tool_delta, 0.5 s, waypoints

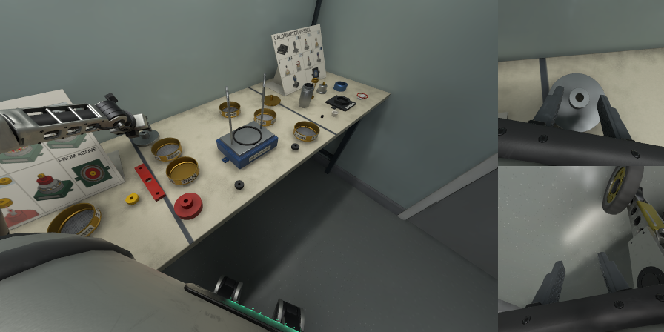R 328 784 -134, -4 98 20, -98 0 -19, 50. L -440 419 552, -22 74 64, 95 0 32, 51. Base. Camera 1272, 0 76 65, 100 0 0

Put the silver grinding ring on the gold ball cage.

L489500522500500499500 B500500500
